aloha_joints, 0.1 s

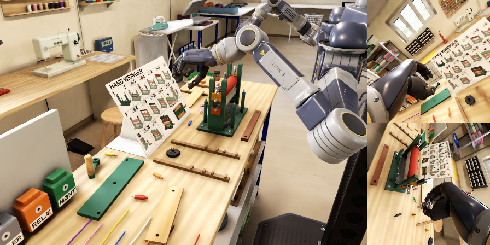R joints 69 84 -56 101 98 -88 -35, 460 -278 287, 21 -16 -96, 47 88 -5, 14, tips 15 33 124, 21 63 126, 4 61 125, -13 56 121, -27 58 109. L joints 88 79 -61 116 66 -64 25, 490 355 313, 43 0 -90, -90 1 -43, 24, tips 15 -27 124, 23 -66 125, 6 -67 125, -10 -40 66, -21 -39 60. Torso joints 608. Base. Camera 158 1096 600, 37 -81 -47, -91 -41 0
[1.531, 1.377, -1.069, 2.031, 1.157, -1.109, 0.436, 0.26, 0.015, -0.027, 0.124, 0.023, -0.066, 0.125, 0.006, -0.067, 0.125, -0.010, -0.040, 0.066, -0.021, -0.039, 0.060, 1.208, 1.473, -0.981, 1.765, 1.702, -1.527, -0.612, 0.15, 0.015, 0.033, 0.124, 0.021, 0.063, 0.126, 0.004, 0.061, 0.125, -0.013, 0.056, 0.121, -0.027, 0.058, 0.109, 0.608, 0.000, 0.000, 0.000]

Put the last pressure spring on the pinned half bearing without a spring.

[1.531, 1.377, -1.068, 2.030, 1.158, -1.109, 0.436, 0.26, 0.015, -0.027, 0.124, 0.023, -0.067, 0.125, 0.006, -0.067, 0.125, -0.010, -0.041, 0.065, -0.021, -0.039, 0.060, 1.109, 1.492, -0.975, 1.719, 1.774, -1.558, -0.688, 0.00, 0.016, 0.038, 0.122, 0.020, 0.058, 0.124, 0.004, 0.059, 0.124, -0.013, 0.056, 0.121, -0.027, 0.058, 0.109, 0.608, 0.000, 0.000, 0.000]
